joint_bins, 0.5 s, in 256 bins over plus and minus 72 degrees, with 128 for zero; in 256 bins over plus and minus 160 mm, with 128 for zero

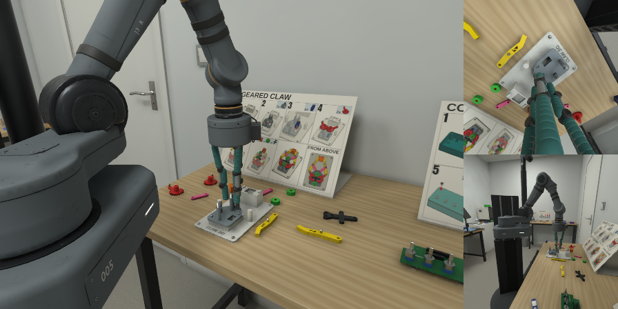R joints -91 46 28 128 -8 27 71, 263 368 67, 1 0 -100, -51 -86 -1, 23. Torso joints 746. Base. Camera 324 -262 399, -9 94 -34, 100 8 -4

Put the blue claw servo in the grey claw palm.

126 113 114 139 128 131 83 47 128 128 128 128
